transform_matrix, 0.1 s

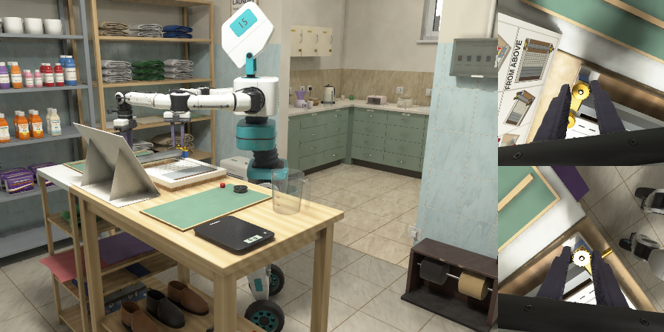R 437 29 103, 0 0 -100, -100 -6 0, 31. L 623 244 103, 0 0 -100, -16 -99 0, 31. Base. Camera -92 2108 572, 8 -96 -26, -100 -8 1
right matrix: 0.065 -0.998 -0.003 0.437 -0.998 -0.065 0.004 0.029 -0.004 0.003 -1.000 0.103; gripper: 0.031
left matrix: 0.986 -0.165 -0.002 0.623 -0.165 -0.986 0.004 0.244 -0.003 -0.004 -1.000 0.103; gripper: 0.031
base: 0.000 0.000 0.000

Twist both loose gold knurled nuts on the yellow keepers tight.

right matrix: 0.254 -0.967 -0.004 0.436 -0.967 -0.254 0.004 0.029 -0.004 0.003 -1.000 0.103
left matrix: 1.000 0.026 -0.003 0.623 0.026 -1.000 0.004 0.244 -0.003 -0.004 -1.000 0.103
base: 0.000 0.000 0.001
